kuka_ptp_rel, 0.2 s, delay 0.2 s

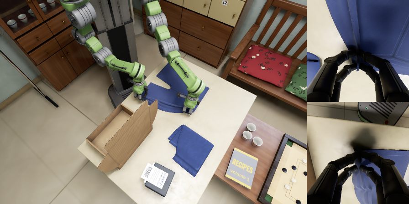R joints -21 -24 64 72 123 145 23, 425 -67 30, 1 1 -100, -51 86 0, 2, tips 18 -3 146, 18 14 146, -18 10 146, -18 -7 146. L joints -5 39 20 38 41 -119 -11, 656 143 20, 0 -1 -100, -55 83 -1, 0, tips 18 6 147, 18 -9 146, -18 -7 146, -18 10 146. Torso joints 655. Base. Camera 1013 -285 995, -46 24 -86, 49 87 -2

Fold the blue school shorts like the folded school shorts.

R: PTP_REL {A1 -1.04, A2 -1.65, A3 3.87, A4 0.38, A5 -1.97, A6 3.30, A7 -0.86}
R: GRIP(0.0)
L: PTP_REL {A1 1.16, A2 -3.07, A3 3.17, A4 2.51, A5 2.86, A6 -1.93, A7 -0.37}
L: GRIP(0.3)
